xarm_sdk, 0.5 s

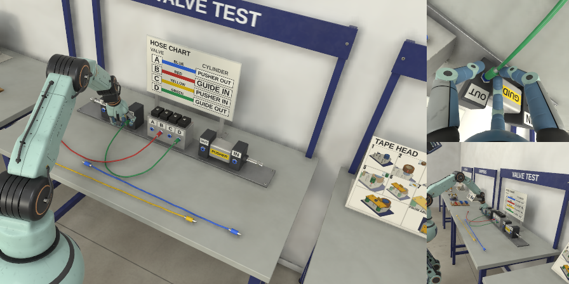R 649 202 69, 39 2 -92, -18 98 -6, 22, tips 0 -34 147, 10 6 146, -10 6 147. Base. Camera -435 -690 1032, 74 30 -60, 45 -89 11
arm.set_servo_cartesian([648.5, 202.5, 69.5, -176.5, 22.9, -168.4])
arm.set_gripper_position(133)
arm.move_thumb(0.0, -34.0, 146.7)
arm.move_index(9.9, 6.2, 146.4)
arm.move_middle(-10.2, 5.7, 146.7)
base.move(0.0, 0.0, 0.0)

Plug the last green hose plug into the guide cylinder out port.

arm.set_servo_cartesian([647.8, 202.7, 67.6, -175.9, 23.7, -169.1])
arm.set_gripper_position(114)
arm.move_thumb(0.0, -29.0, 146.7)
arm.move_index(7.0, 4.1, 145.3)
arm.move_middle(-7.2, 3.7, 145.3)
base.move(0.2, -0.1, 0.0)
